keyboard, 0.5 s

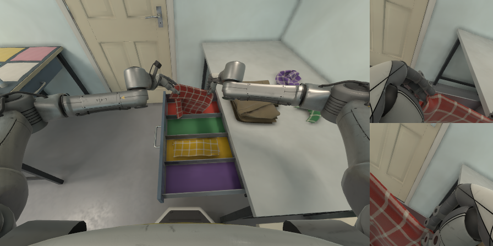R 135 496 611, -15 99 7, -11 -9 99, 0, tips 18 44 134, 25 58 137, 6 54 137, -12 51 131. L -47 436 567, 76 63 12, 32 -21 -93, 70, tips 12 -8 134, 25 -94 136, 6 -94 136, -11 -94 131. Base. Head 0 52. Camera 1375, 0 79 62, 100 0 0

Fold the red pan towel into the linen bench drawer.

L> a9 r3 z3 B 0 0 -0.1
